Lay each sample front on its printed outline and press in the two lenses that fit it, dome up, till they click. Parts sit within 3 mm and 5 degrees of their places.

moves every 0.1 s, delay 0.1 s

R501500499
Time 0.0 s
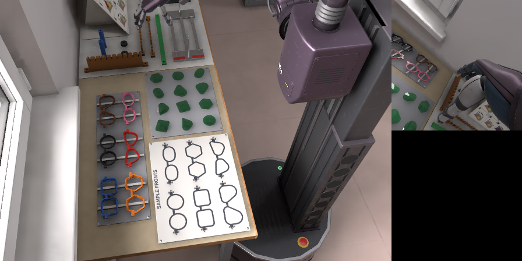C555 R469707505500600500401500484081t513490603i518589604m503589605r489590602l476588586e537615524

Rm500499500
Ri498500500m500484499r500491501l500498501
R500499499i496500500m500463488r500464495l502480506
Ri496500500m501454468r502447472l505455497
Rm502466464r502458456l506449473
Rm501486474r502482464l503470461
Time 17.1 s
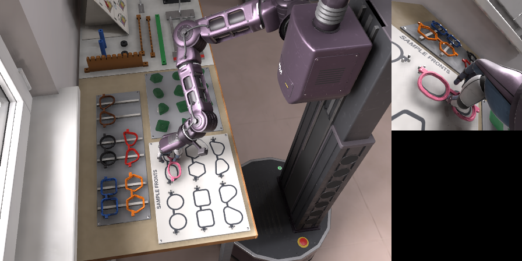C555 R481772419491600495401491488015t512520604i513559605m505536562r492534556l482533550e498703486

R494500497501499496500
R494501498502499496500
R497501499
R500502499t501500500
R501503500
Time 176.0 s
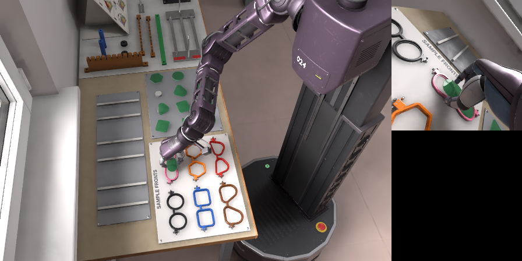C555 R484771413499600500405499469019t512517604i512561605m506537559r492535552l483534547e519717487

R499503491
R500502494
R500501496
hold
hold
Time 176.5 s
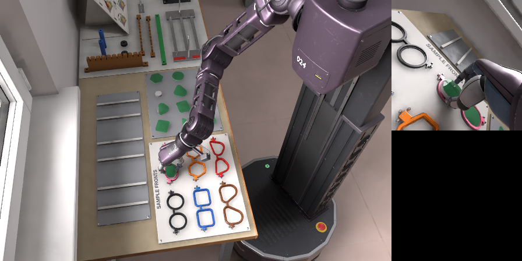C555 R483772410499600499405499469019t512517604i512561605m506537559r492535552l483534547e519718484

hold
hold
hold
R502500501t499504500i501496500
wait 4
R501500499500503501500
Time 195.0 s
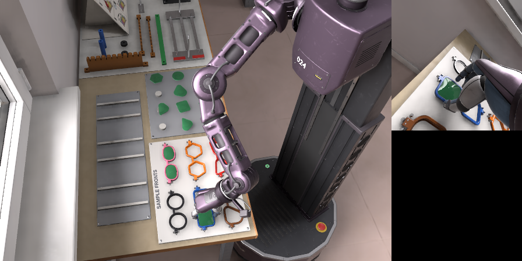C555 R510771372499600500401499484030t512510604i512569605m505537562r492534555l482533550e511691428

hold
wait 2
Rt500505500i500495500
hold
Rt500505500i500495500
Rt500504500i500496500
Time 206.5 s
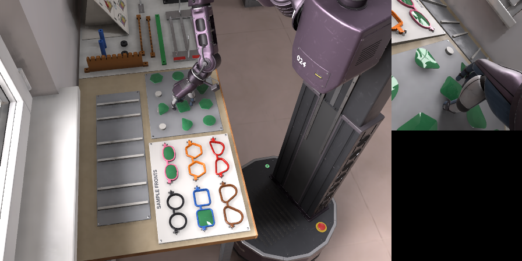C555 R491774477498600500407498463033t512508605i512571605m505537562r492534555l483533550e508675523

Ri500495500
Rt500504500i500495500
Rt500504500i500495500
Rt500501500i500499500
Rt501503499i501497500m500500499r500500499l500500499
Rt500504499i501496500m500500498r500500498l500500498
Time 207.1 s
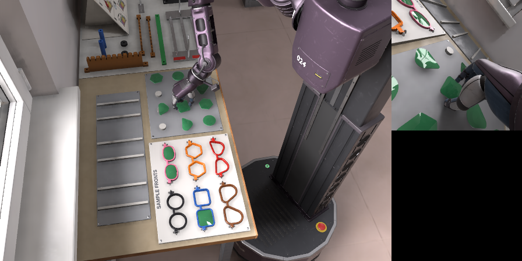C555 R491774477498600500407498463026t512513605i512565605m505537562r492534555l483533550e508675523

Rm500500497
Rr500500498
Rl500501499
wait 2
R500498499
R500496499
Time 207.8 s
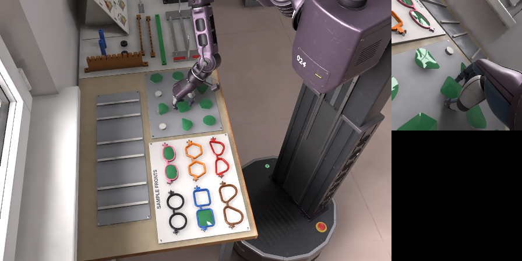C555 R491774477498600500407498463025t512513604i513564606m505537559r492534553l482534547e508675523

R500494499
R501492498
R501491495
R501490491
R503490484
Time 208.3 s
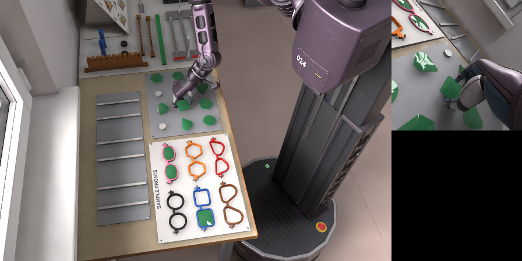C555 R491771476498600500407498463025t512513604i513564606m505537559r492534553l482534547e508673525

R505492477
R506495466500502500500
R506498458500503500500
R507500453500504500500e481520466
R508500452500504500500t501503500
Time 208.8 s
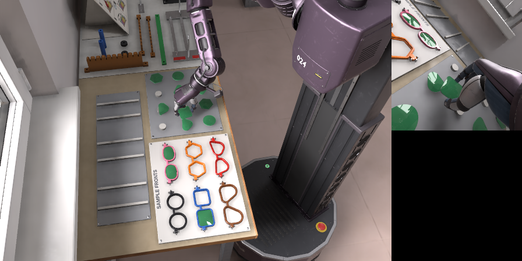C555 R494768460498600500406498466025t512513604i513564606m505537559r492534553l482534547e502679514

R508500454500504500500
R509501455500504500500
R508501454500504500500e490519457
R508501452501504500500e489516451
R508501455500503500500e482498437
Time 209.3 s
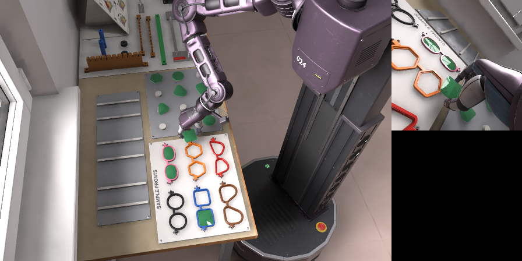C555 R498768436498600500404498473025t513513604i513564606m505537559r492534553l482534547e496689492

R507500461500503500500e479480425
R505499465501503501500e485474425
R507499462501504500500e496481431
R509499457500504500500e505490439
R509499454500504500500e510496448
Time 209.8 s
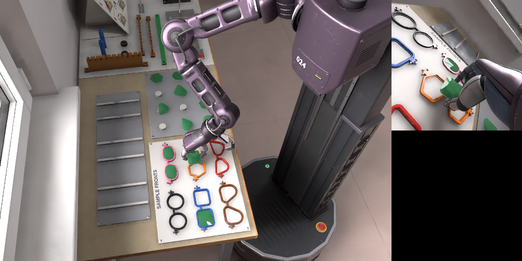C555 R502769416498600500402498479025t513513605i513564606m505537559r492534553l482534547e492681456

R509499455501504500500
R508499459501504500500e514503465
R508500464500503500500
R507502470
R506505479
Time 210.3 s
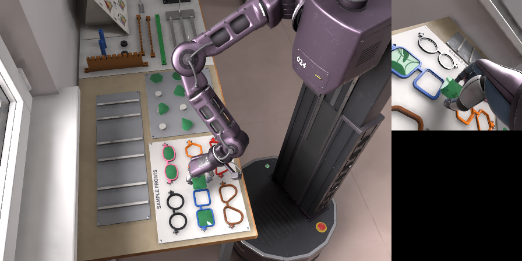C555 R506769396498600501401498485025t513513604i513564606m505537559r492534553l482534547e498682441

R505505485
R504504489e506502490
R503503492
R503502494
hold
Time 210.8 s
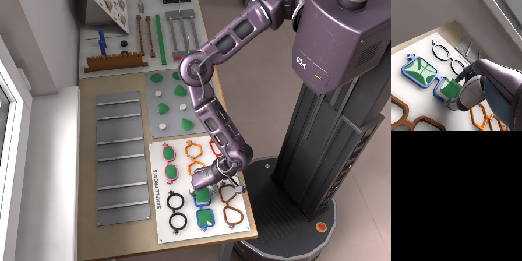C555 R508771389498600501401498485025t513513605i513564606m505537559r492534553l482534547e503685435

hold
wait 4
R501500501
hold
hold
hold
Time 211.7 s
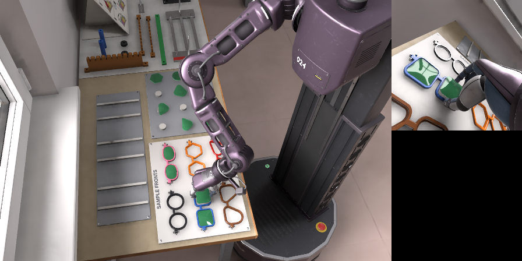C555 R508771388498600501401498485025t513513604i513564606m505537559r492534553l482534547e503685435

R500501501500499502500
R499502502500499503500
R500503501500499502500
R500503500
hold
hold
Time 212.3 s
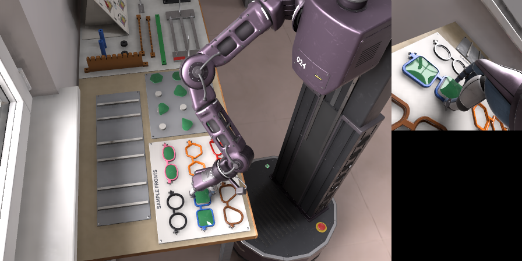C555 R508772389495600501401495484025t513513604i513564606m505537559r492534553l482534547e504686435

Rt500503500i500497500
Rt500501500i500499500
Rt500499500i500501500
Rt500497500i500503500
Rt500496500i500503500
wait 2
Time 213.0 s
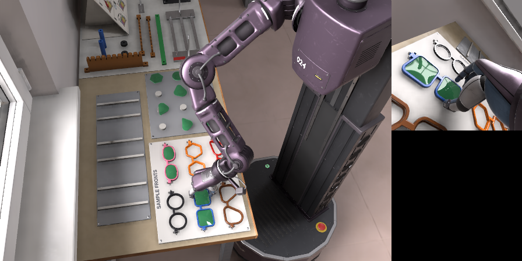C555 R508773389495600501401495484029t513510605i513567606m505537559r492534553l482534547e503686435

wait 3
R501497499
R500494498
R500495499t500501500i500501500m500500501r500500501l500500501
Rm500500502r500500502
Rm500500502l500499502
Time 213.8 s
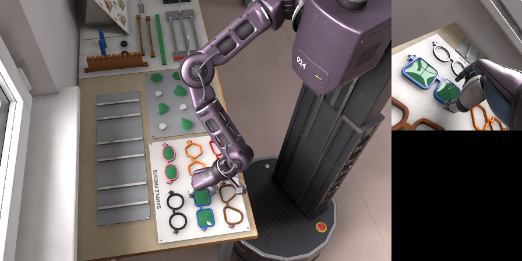C555 R507771388495600501401495484031t513509605i512568606m505537559r492534553l482534547e503685435

Rm500500502r500500502l500500501
Rl500500501
Rt500505500i500495500l500500501
hold
Rt500505500i500494500
Rt499504500i500493500
Rt499504500i500493500
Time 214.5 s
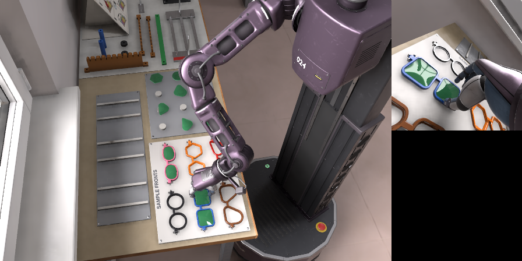C555 R507771388495600501401495484024t513514605i513564606m505537562r492534555l482533550e503685435

Rt500504500i500493500
Rt500504500i500493500
Rt500505500i500493500
Rt500505500i501493500
Rt500505500i501494500
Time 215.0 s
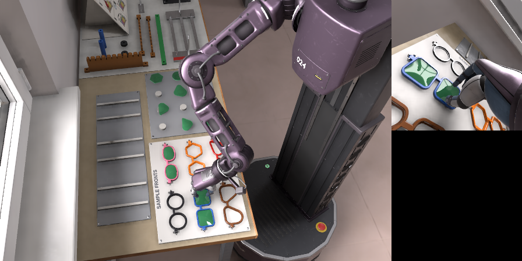C555 R507771388495600501401495484012t512520605i513553606m506537562r492534555l482533550e503685435

Rt500505500
Rt500505500i500498499
Rt500505500
R501502500
R501504500t501504499i501496499
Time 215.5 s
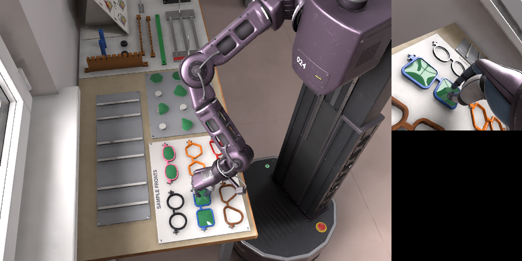C555 R507771388495600501401495484001t513528605i514546605m506537562r492534555l482533550e503685435

R501504500t500503500i500501500
R501505499t500505499i500497499
R500506499t501509497i501493497m500500498r500500498l500500498
R500507500t501500500i500502501m500500501r500499500l501500500
Rt501499501m500500501r500500501l500500501
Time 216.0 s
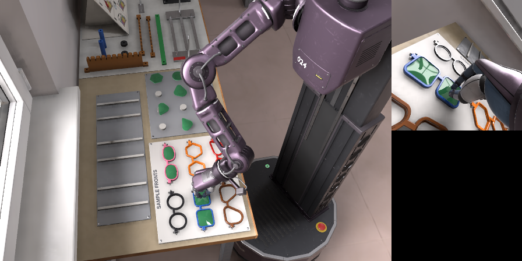C555 R508772388495600500401495484000t512533604i514543604m506537561r492534554l482533549e504686435

R498506500t501498501r500500501l500500501
R498505500i499505501
Rt501498501
Ri499504501
R499504500t502498501i499503501
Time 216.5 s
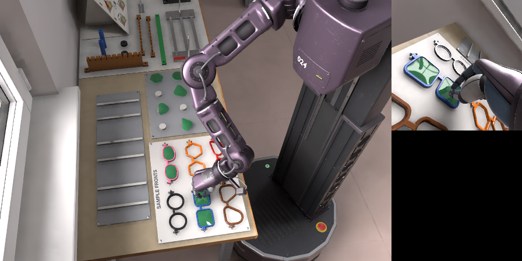C555 R508772388495600500401495484000t512532604i514547605m505537563r492534556l482533550e504686435

hold
Rt502497501
Ri500499500
hold
R500505500i500498500
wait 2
Ri500499499
R500504500t503493501i500503499
R500502501i500504499
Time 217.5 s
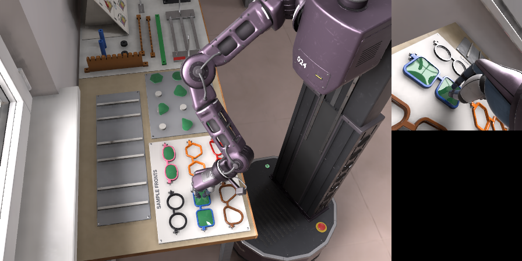C555 R508772388495600500401495484000t512532604i513547606m506537563r492534556l482533550e504686435

R500498501t502492501
R500494500t501492501
R500491499t500497500
Rt499502499
Rt498504499
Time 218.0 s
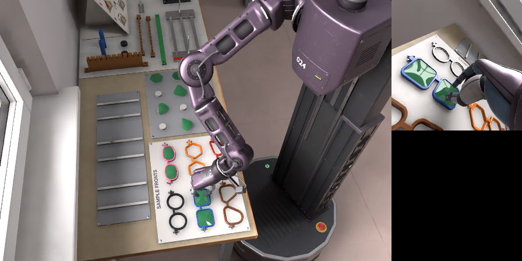C555 R507770388495600500401495484008t514524605i513551605m506537563r492534556l482533550e502685436

hold
hold
R502497507t500487500i499513500e498493499
R503494514t500478500i499522500e495487499
R502492520t500481500e492483501
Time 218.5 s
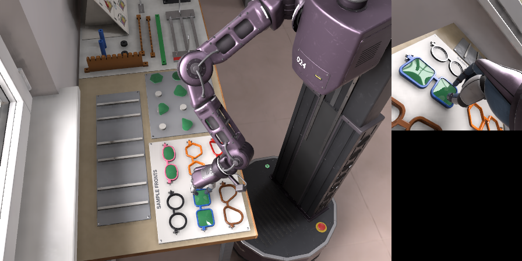C555 R507769391495600500401495484021t513516605i513563605m506537563r492534556l482533550e501682435

R501492526500499500500i500510500e490483505
R499494535501497500500
R497498543501496500500e485490525
R495501549500496499500
R494502550500495499500
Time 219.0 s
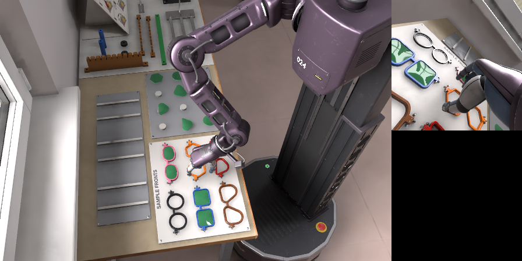C555 R506766408495600500402495480037t512506604i513573605m506537563r492534556l482533550e496676441

R494502551500495499500
R495500550500495500500e489502554
R499500549501495500500e493505560
R503500548501495500500e498507562
R508500547500495499500e503507561
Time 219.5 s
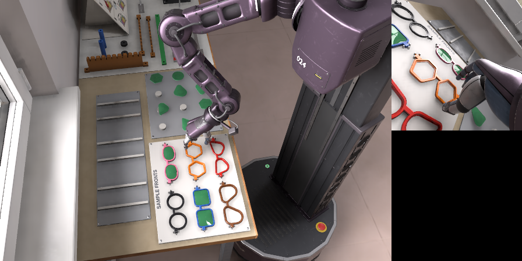C555 R503767436496600500405497470037t512505604i513573605m506537563r492534556l482533550e489677472

R512500547500496499500
R513500547500496500500e515504565
R514500546500495500500e523502569
R514499546500495500500e528497569
R514499545500496499500e531493564
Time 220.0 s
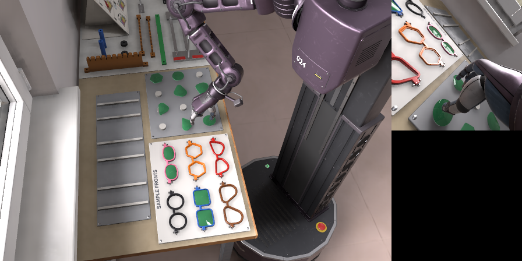C555 R508767458497600500407498463037t512505604i513573605m506537563r492534556l482533550e494679499

R510501541500497500500e531490553
R507503536500497500500e527490540
R503505528
R501507520e515495518
R499506513
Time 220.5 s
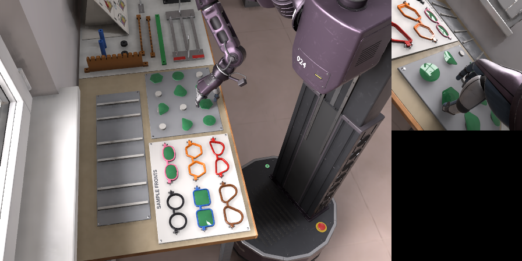C555 R512768477498600500409498458037t512505604i513573605m506537563r492534556l482533550e507675523

R500505510
R500502505
hold
R500500499
hold
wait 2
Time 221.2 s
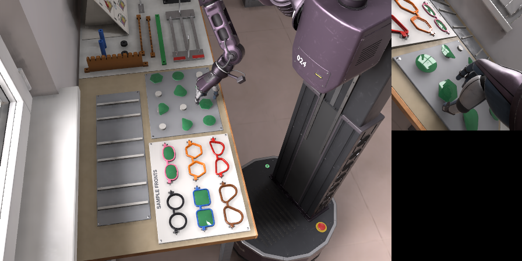C555 R512770481498600500409498458037t512505604i513573605m506537563r492534556l482533550e510674526

hold
R500500498
R499500497
hold
R500499499
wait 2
R500503499
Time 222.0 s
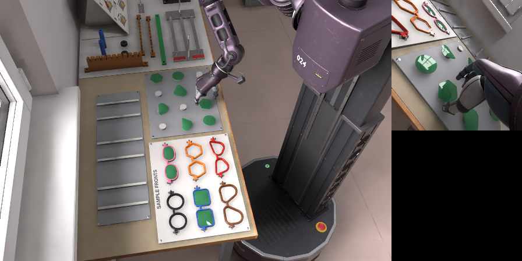C555 R511770480498600500409498458037t512505604i513573605m506537563r492534556l482533550e510674526

R500506499e502505501
R500507498
R501506499
R501505499499500500500
R501505499e503504502
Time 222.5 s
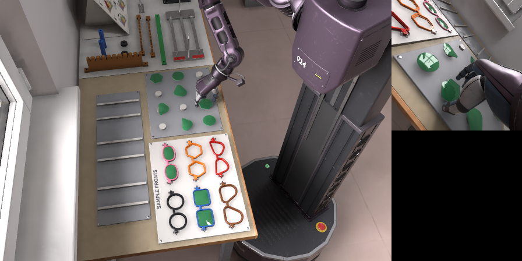C555 R511773480498600500409498458037t512505604i513573605m506537563r492534556l482533550e510677525

hold
hold
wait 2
Rt500506500i500495500
hold
Ri500495500
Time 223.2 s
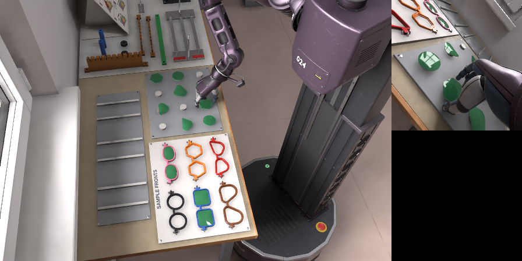C555 R511774480498600499409498458033t512508604i513571605m506537563r492534556l482533550e511678526

Rt500504500i500495500
Ri500495500
Rt500501500i500498500
Rt500502500i500498500m500500498r500500499l500500499
Rt500504500i500497500m500500497r500500498l500500498
Rr500500498
Rm500500498r500500498
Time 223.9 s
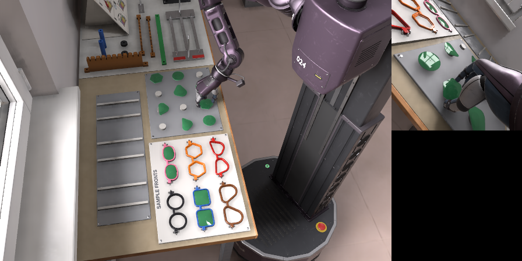C555 R511774480498600499409498458028t512511605i512567606m506537560r492534554l482533548e511678526

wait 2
R500498499
R500495499
R500493498
R500493497e505496506
R500492493
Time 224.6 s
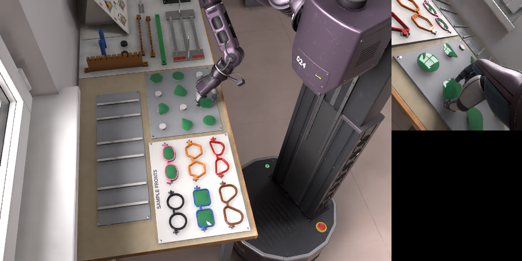C555 R511772480498600499409498458028t512511605i512567606m506537559r492534553l482533548e511676526

R500492488
R498492481500501500500
R497493474
R496495464500503500500
R494498454500506500500
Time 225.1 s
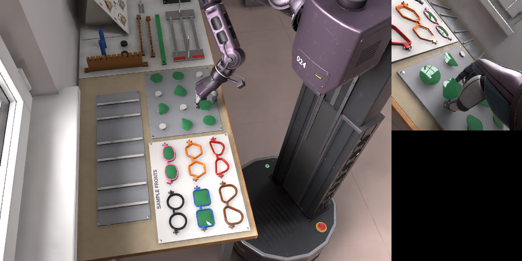C555 R511768473498600499409498459028t512511605i512567606m506537559r492534553l482533548e511677525

R494500450500507500500
R493501451500506500500e483524461
R496500464500505500500
R498499477
R500500485500502500500
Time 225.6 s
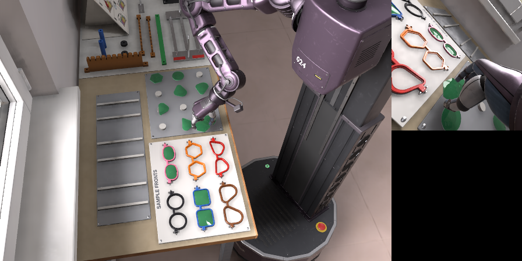C555 R508768449498600499405498469028t512511605i512567606m506537559r492534553l482533548e503690507

R501500483e509516497
R502500482500501500500e528529511
R501499483500501500500e542537518
R499499487500502501500e549539516
R498499484499503502500e559545508
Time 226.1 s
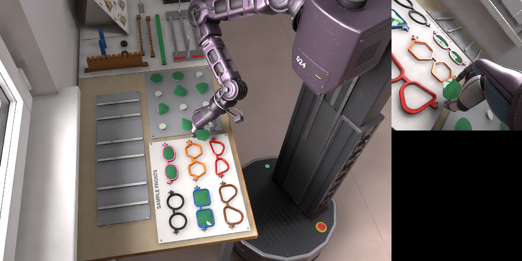C555 R508768441499600499404499472028t512511605i512567606m506537559r492534553l482533548e517704511

R497499481500503501500e568549496
R497499480500503501500e568546484
R497499479500504501500e560538473
R497500475500504502500e552533462
R495500467500505501500e545528449
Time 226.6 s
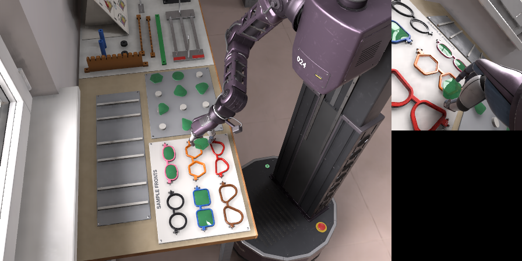C555 R507768432499600499403499477028t512511605i512567606m506537559r492534553l482533548e543722506

R495502464500504501500e535521445
R495504466500503501500e521513454
R496506474
R497506482
R498506487
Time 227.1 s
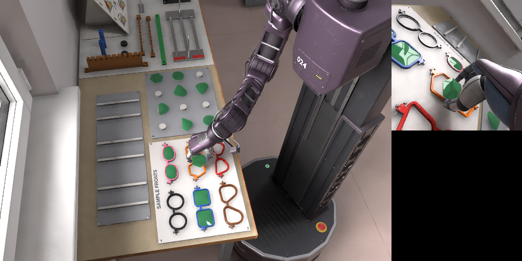C555 R505769417498600500402498483028t512511605i512567606m506537559r492534553l482533548e557732484

R499504491
R499502493
hold
hold
hold
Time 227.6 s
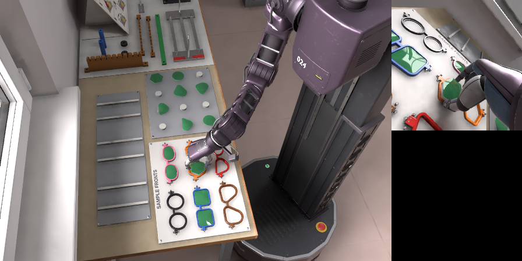C555 R504771413498600499402498483028t512511605i512567606m506537559r492534553l482533548e557732480

hold
R500501500
R500503501
R500503501
R501503500
hold
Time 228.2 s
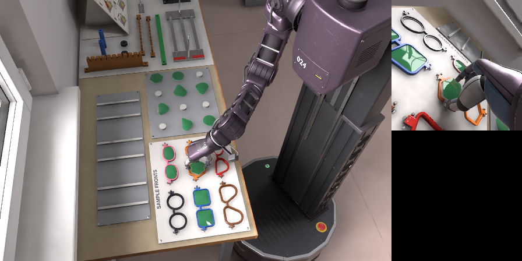C555 R504772414498600499402498483028t512511605i512567606m506537559r492534553l482533548e557732480

Rt499503500i501496500r500501499l500500499
hold
hold
R500500499
R499499498
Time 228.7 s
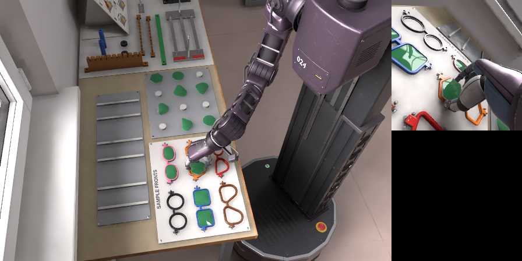C555 R504773414498600499402498483028t511511605i513567606m506537559r492535552l482533547e557732481

hold
Rt501504499
hold
hold
R500500500500501500500
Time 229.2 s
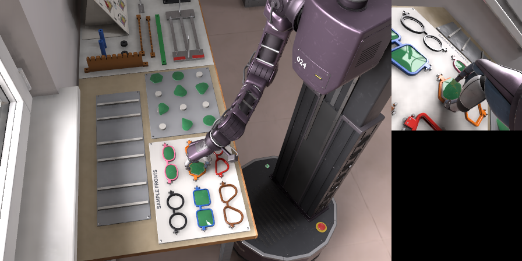C555 R504772413498600499402498483028t512511604i513567606m506537559r492535552l482533547e557732480

R499499500
R500499500500501500500
hold
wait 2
Rt501502500i500498500
Rt500500501i500499500
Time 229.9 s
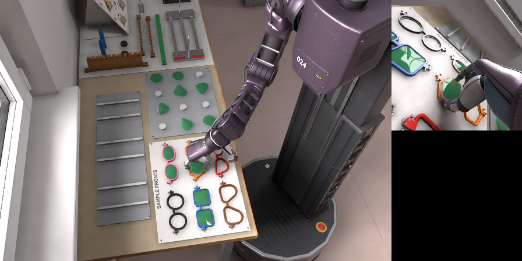C555 R504772414498600499401498484028t512511604i513567606m506537559r492535552l482533547e557732480

Rt500498500i500502500
Rt500497500i500504500
Ri500503500
Ri500502500m500500501r500500501l500500501
Rm500500502r500500502
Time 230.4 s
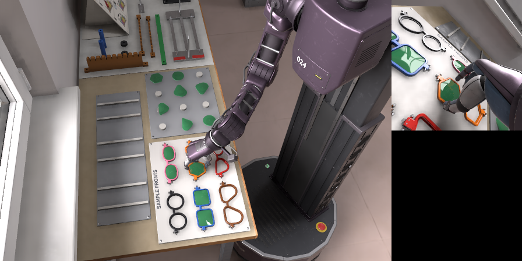C555 R504772414498600499401498484033t512508604i513570606m506537559r492535552l482533548e557732480

Rm500500503l500500501
Rr500500502l500500501
Rr500499502l500500502
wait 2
R500498499
R500496498
hold
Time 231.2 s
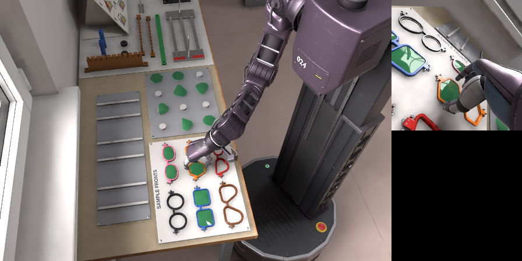C555 R504771413498600499401498484033t512508604i513570606m506537562r492534555l482533550e557732480

R500499499
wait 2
Rt501505500i500497499
hold
Rt500505500i500496500
Rt500504500i500495500
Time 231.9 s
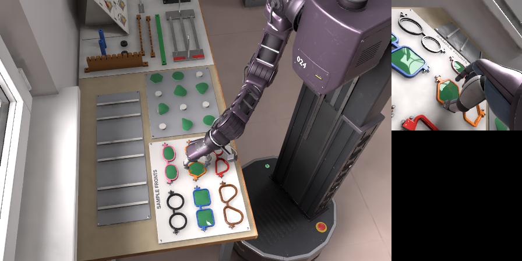C555 R503771413498600499401498484029t513511604i513568605m506537562r492534555l482533550e557732480

Rt500504500
Rt500504500i500495500
Rt500504500i500496500
Rt500504500i500496500
Rt500504500i500496500
